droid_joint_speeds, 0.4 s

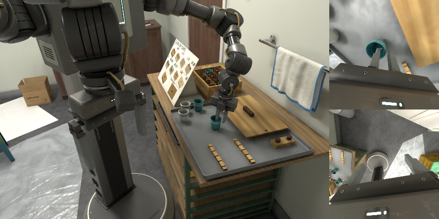R joints 114 34 -108 97 -83 19 151, 544 -275 430, 0 0 -100, 0 -100 0, 110. L joints 54 53 -91 100 -66 -21 56, 374 368 70, -10 -2 -99, 97 23 -10, 22. Torso joints 880. Base. Camera 863 -448 718, -62 58 -53, 71 70 -7

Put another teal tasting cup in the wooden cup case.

[0.00, 0.00, 0.00, 0.00, 0.00, 0.00, 0.00, 0.00, -0.01, -0.01, 0.00, -0.02, 0.01, 0.00, -0.02, 1.00, 0.000, 0.000, 0.000, 0.000]
